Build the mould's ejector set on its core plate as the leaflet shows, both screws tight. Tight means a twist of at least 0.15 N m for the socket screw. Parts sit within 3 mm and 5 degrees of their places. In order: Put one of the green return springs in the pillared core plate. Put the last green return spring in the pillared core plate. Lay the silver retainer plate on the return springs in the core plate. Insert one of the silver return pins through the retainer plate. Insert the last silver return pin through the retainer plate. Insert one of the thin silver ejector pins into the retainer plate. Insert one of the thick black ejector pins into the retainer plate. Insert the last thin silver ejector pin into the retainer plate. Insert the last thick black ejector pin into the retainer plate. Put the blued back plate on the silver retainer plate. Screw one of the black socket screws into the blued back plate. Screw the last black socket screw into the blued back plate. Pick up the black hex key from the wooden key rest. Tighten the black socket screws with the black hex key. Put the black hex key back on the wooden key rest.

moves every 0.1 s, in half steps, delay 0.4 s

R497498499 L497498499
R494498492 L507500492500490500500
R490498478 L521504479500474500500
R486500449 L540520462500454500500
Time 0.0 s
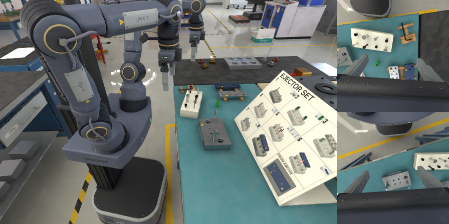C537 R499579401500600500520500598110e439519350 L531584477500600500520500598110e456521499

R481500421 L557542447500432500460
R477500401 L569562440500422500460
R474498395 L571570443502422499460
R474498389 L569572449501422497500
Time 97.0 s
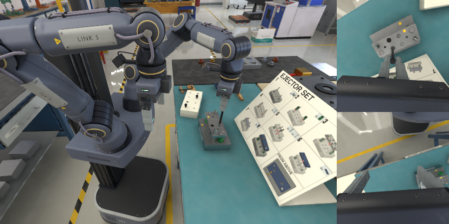C537 R489578350500600500522500597110e411524345 L551604389500600500549500587012e517544460

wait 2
L496500502
L496500500
hold
L498498501
hold
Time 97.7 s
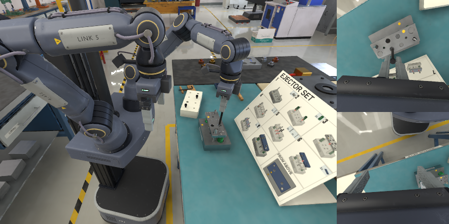C537 R489578350500600500522500597110e411524345 L551605390500600500549500587012e517544460

hold
L498504501
L500510500
L500520500
L498530501
L497544503
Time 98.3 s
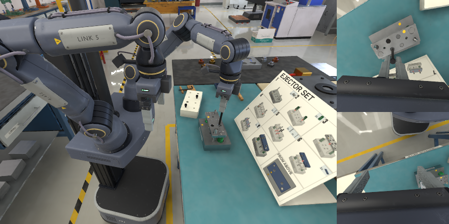C537 R489578350500600500522500597110e411524345 L550605390500600500549500587012e517544460

L497552503
L497558503
L496558502
L496546502
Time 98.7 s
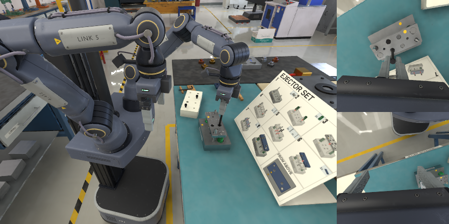C537 R489578350500600500522500597110e411524345 L551609389500600500549500587012e518545460

L496532502e513516499
L496514502
hold
hold
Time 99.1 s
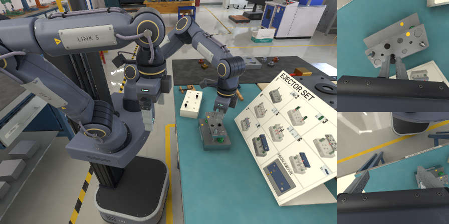C537 R489578350500600500522500597110e411524345 L550621389500600500549500587012e520548460

L496502502500500500514
L496502502500500500511
hold
hold
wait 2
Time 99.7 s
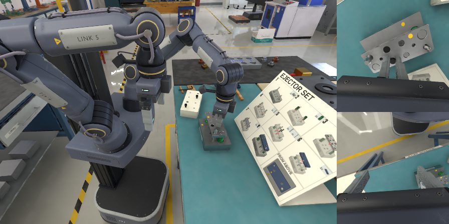C537 R489578350500600500522500597110e411524345 L550625389501600500549500587012e521549460

L500494504
L505480515500498500500
L514466540500494500500
L524462568500490500500
L532472593500488500540
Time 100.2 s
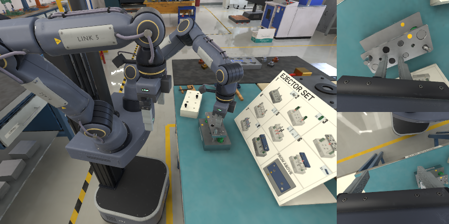C537 R489578350500600500522500597110e411524345 L550625390500600500549500587023e521549460

L532484604500486500540
L535492611500484500540e487488576
L540498612500484500540
L543502613500486500540
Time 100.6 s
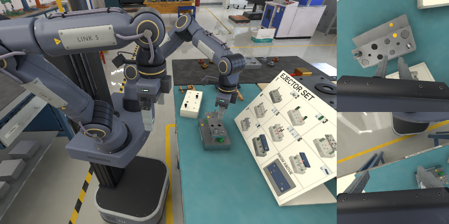C537 R489578350500600500522500597110e411524345 L554619399500600500544499590023e519546466

L537500606500486500530
L535498605500486500500
L537498606500486500500
L541498609500486500500
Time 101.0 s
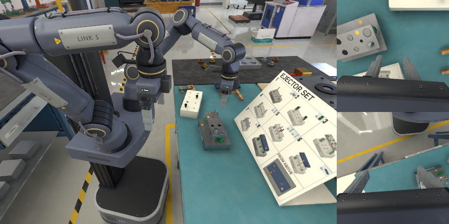C537 R489578350500600500523500597110e411524345 L562618422500600500534500594055e516543481

L543498608500486500500e494510540
L544498612502484499500e496514539
L542498611502484499500e499514536
L539496605500486500500
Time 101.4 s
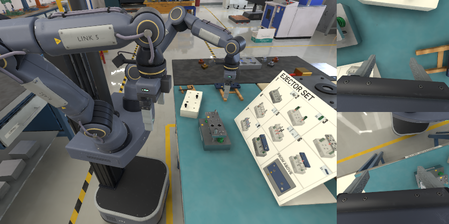C537 R489578350500600500522500597110e411524345 L570618443500600500525500597078e512542492

L540496603500486500500
L540500603500486500500
L543508604502486499500
L537528600502486499500
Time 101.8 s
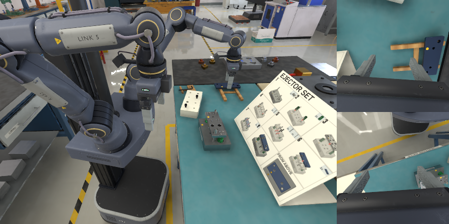C537 R489578350500600500522500597110e411524345 L579618466500600500514500599078e511544500

L528552582502488499500
L516560559500492500500
L505552531
L501532511
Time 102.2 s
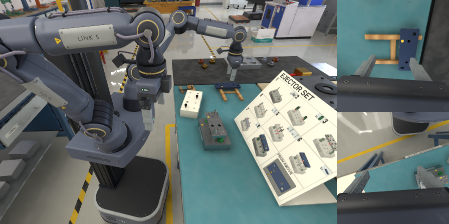C537 R489578350500600500523500597110e411524345 L588619487500600500504500600078e512548505

hold
hold
hold
hold
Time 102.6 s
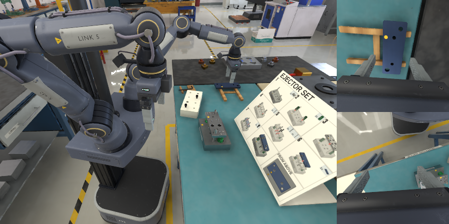C537 R489578350500600500522500597110e411524345 L591630498499600500500500600078e516554509

hold
L497498497
hold
L498498496
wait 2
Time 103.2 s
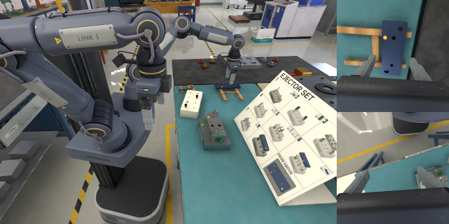C537 R489578350500600500522500597110e411524345 L591631498500600500500500600078e516555509

L494506501500498500500e499506507
L492518501
L488536503500498500500
L489544501500496500500
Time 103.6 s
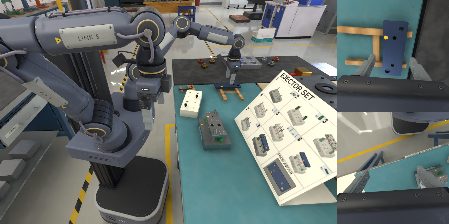C537 R489578350500600500522500597110e411524345 L591631497500600500500500600078e516555509

L491540500
L496526500
L498512501
hold
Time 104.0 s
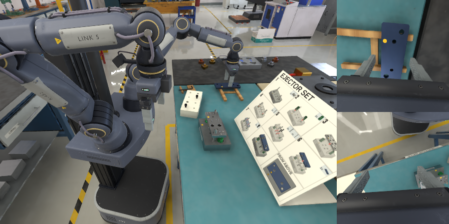C537 R489578350500600500522500597110e411524345 L590636498500600500498500600078e516556510

hold
L497498499501500497460
L497498499501500497460
L497498499500500500460
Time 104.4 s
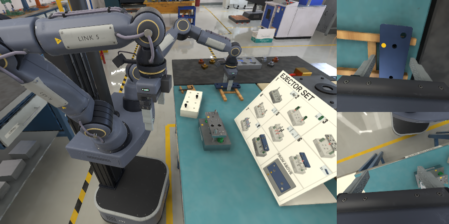C537 R489578350500600500522500597110e411524345 L590642497500600500497500600078e517558511

hold
L499498498500500500460
L500498500500500500460
L500498500500500500490
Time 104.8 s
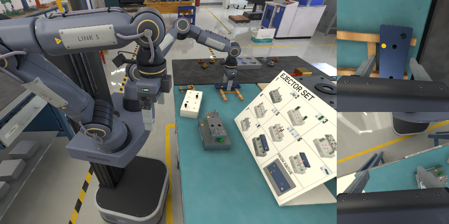C537 R489578350500600500522500597110e411524345 L589641497501600500497500600078e516557511

L500498500500500500490
L500498500500500500490
hold
hold
hold
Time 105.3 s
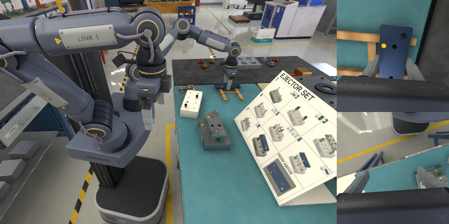C537 R489578350500600500522500597110e411524345 L589642497500600500497500600058e516558511

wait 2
L495480494500502500500
L491458484500506500500
L483428464499516498500
L477408445501524497500
L472402434501528497500
L468406429500530500500e477462484
L464426426500534500500
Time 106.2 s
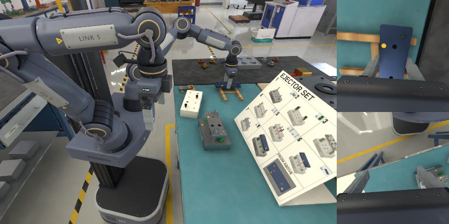C537 R489578351500600500523500597110e411524345 L589637496499600500500500600058e516556510

L464442415500538500500
L464464411500538500500
L463480409500538500500
L459490411500540500500
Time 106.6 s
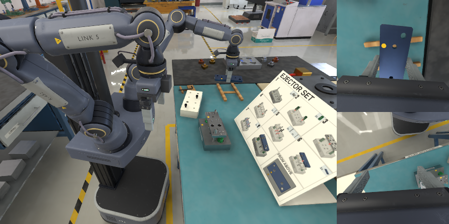C537 R489578350500600500522500597110e411524345 L583620482500600500520500598058e510547507

L458492407500540500500
L459492405498540501500
L463494409498538501500e518506476
L463494409500540500500
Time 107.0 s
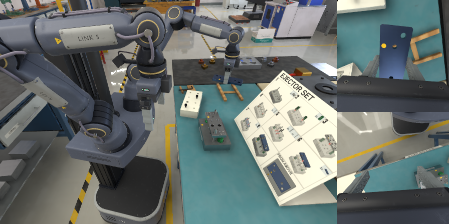C537 R489578350500600500523500597110e411524345 L576614464500600500546499589058e508542503

L464494415500540500500
L463490414499540498500
L460490413497540499500
L459492409500538500500
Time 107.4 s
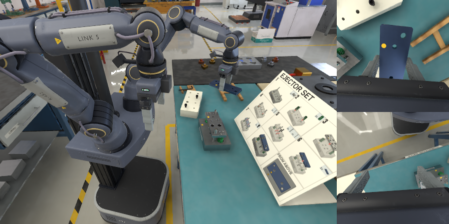C537 R489578350500600500522500597110e411524345 L568614445500600500570500572058e510542498

L457496405500538500500e527514453
L460492406500540500500
L460492408498540501500
L463490409497540499500
